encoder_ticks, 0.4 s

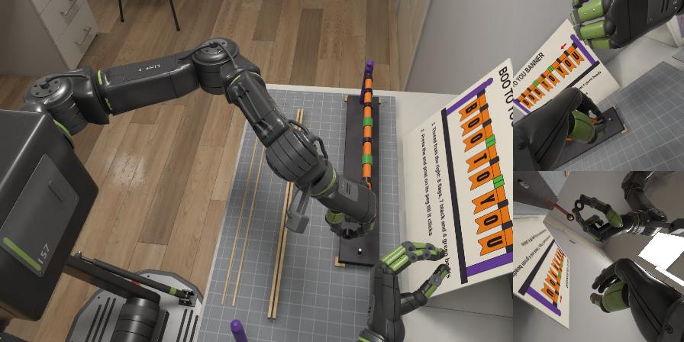R joints 71 9 -45 35 -31 54 5, 734 7 238, 83 55 12, -56 79 27, 6, tips 15 36 124, 21 58 125, 4 58 125, -13 58 122, -28 60 109. L joints 92 27 -84 84 60 -78 59, 612 99 136, -1 0 -100, -100 -1 1, 5, tips 15 -33 124, 15 -62 125, 7 -45 63, -10 -43 56, -21 -42 51. Torso joints 383. Base. Camera 561 -283 844, -16 57 -81, 98 17 -7
2853,2148,1538,2446,1695,2664,2100,6,15,36,124,21,58,125,4,58,125,-13,58,122,-28,60,109,3097,2356,1097,3006,2730,1164,2719,5,15,-33,124,15,-62,125,7,-45,63,-10,-43,56,-21,-42,51,383,0,0,2048

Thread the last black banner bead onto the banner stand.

2857,2152,1536,2456,1693,2658,2110,7,15,36,125,21,57,126,4,58,125,-13,58,122,-27,60,109,3113,2331,1079,2904,2756,1210,2657,0,16,-46,121,17,-50,121,7,-44,63,-10,-43,56,-21,-41,51,377,0,0,2048
